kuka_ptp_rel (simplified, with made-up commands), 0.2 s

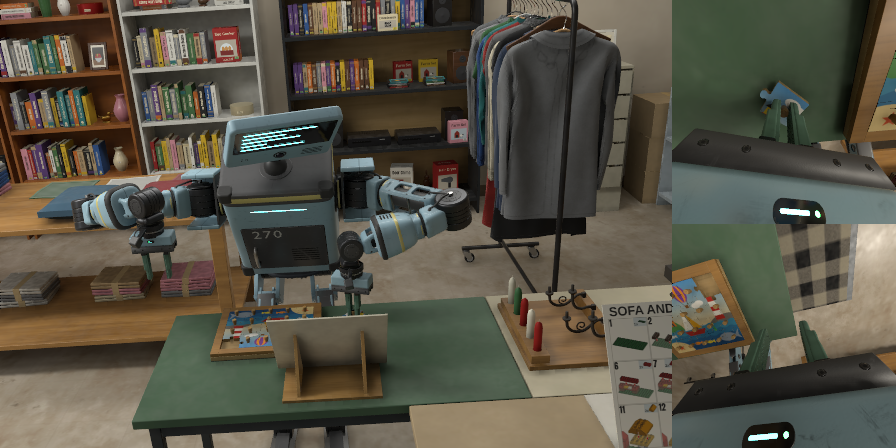R joints 131 66 -77 121 -76 106 -123, 418 -310 211, -1 0 -100, 2 -100 0, 42. L joints 126 54 -108 137 -100 78 -115, 358 211 27, 0 0 -100, -32 -95 0, 11. Torso joints 327. Base. Camera 1976 233 962, -93 -3 -38, -1 100 -6

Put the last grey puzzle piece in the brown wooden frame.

R: PTP_REL {A1 -0.04, A2 0.00, A3 -0.03, A4 -0.08, A5 -0.04, A6 -0.02, A7 -0.10}
L: PTP_REL {A1 2.09, A2 -1.24, A3 2.52, A4 -0.13, A5 4.07, A6 1.84, A7 1.48}
L: GRIP(0.0)
